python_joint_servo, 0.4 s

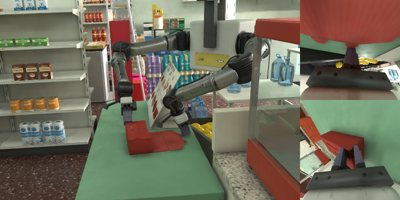R joints 85 35 -112 90 76 -21 101, 620 -104 928, 42 55 -72, -44 -57 -69, 23. L joints 85 21 -115 93 95 -81 33, 458 109 878, -28 21 -94, -61 -80 0, 0. Torso joints 377. Base. Camera 1432 853 1412, -68 -67 -29, -70 72 -4
right.servo_j([1.475, 0.619, -1.953, 1.578, 1.335, -0.373, 1.761])
right.gripper.move(0.023)
left.servo_j([1.476, 0.371, -2.003, 1.618, 1.663, -1.405, 0.577])
left.gripper.move(0.000)
torso.move(0.377)
base.move(0.000, 0.000, 0.000)

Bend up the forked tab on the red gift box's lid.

right.servo_j([1.468, 0.613, -1.957, 1.581, 1.308, -0.388, 1.786])
right.gripper.move(0.021)
left.servo_j([1.473, 0.341, -1.990, 1.564, 1.685, -1.427, 0.550])
left.gripper.move(0.001)
